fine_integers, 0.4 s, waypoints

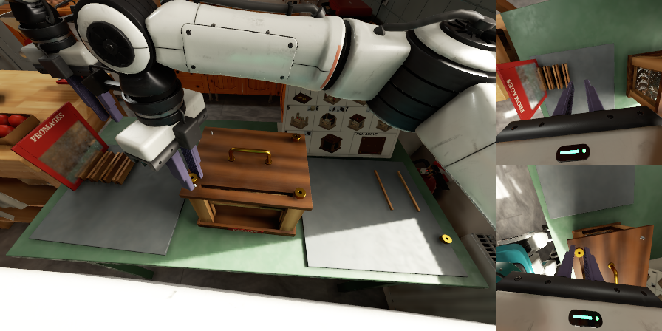R 343 145 223, 1 0 -100, 95 -33 0, 22. L 506 411 237, 0 0 -100, -1 -100 0, 27. Base. Head 6 53. Camera 144 7 544, 60 6 -80, 10 -99 0
34335,14549,22272,25567,18244,113,2190,50626,41128,23686,31383,-125,74,2713,0,0,0,1003,9195

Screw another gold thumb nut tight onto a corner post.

34189,14539,21739,25678,18167,104,1564,50623,41123,23726,31383,-126,76,2814,-77,0,1,992,9192
